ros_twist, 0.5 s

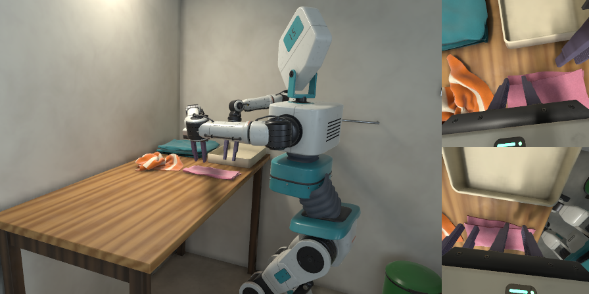R 446 -97 863, -5 26 -97, -98 -21 0, 35. L 574 -31 849, 6 -30 -95, -98 -21 1, 35. Base. Camera -400 1242 1290, 54 -81 -23, -82 -56 4

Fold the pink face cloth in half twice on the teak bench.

right_twist: {linear: {x: 0.026, y: 0.023, z: -0.018}, angular: {x: -0.10, y: -0.02, z: 0.00}}
right_gripper: {position: 0.035}
left_twist: {linear: {x: -0.003, y: -0.008, z: -0.009}, angular: {x: -0.15, y: -0.05, z: 0.01}}
left_gripper: {position: 0.035}
cmd_vel: {linear: {x: 0.000, y: 0.000}, angular: {z: 0.000}}
